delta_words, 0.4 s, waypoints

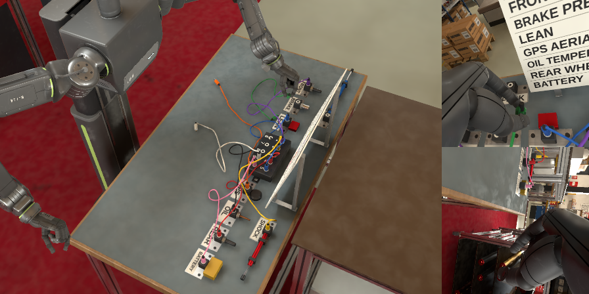R -505 1257 645, 14 71 -69, 98 0 19, 12, tips 13 22 105, 13 57 105, 6 36 62, -8 34 56, -18 33 50. L 205 1235 1225, -2 95 -31, -100 0 4, 2, tips 12 -29 105, 14 -50 106, 6 -37 55, -8 -35 49, -18 -34 45. Base. Camera 1381, -2 78 63, 100 3 0

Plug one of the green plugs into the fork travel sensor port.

R right 0 open 1i500500500m500500500r500500499l500500500 L right 47 up 3 away 8 tipnear 11 ccw 26 tipright 2 close 2t501490497i501508497m500500501r500500500l500500500 B500500500
